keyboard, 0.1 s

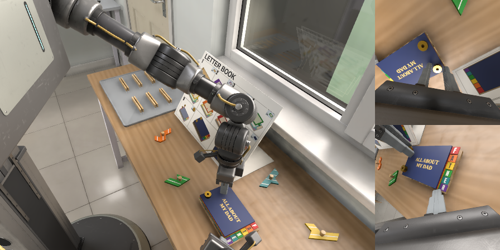R 93 708 314, 7 72 69, 83 35 -44, 0. L 116 683 480, 1 100 0, 28 0 96, 29. Base. Camera 730, 0 67 75, 100 0 0

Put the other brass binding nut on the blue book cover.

L> q1
